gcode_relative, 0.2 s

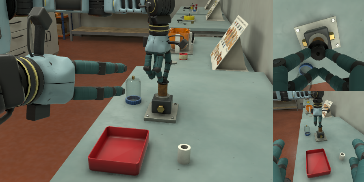R 573 -167 263, -2 97 -24, 100 2 -1, 112, tips 19 -66 131, 19 66 131, -19 66 131, -19 -66 131. L 557 278 126, -1 0 -100, -8 -100 0, 20, tips 18 17 130, 19 -19 131, -19 -6 127, -19 6 127. Base. Camera 834 -560 410, -36 86 -35, 92 38 0

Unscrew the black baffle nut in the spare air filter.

T2 G91 G1 X2.5 Y-8.0 Z0.0 A0.5 B-0.2 C24.2 S5.2
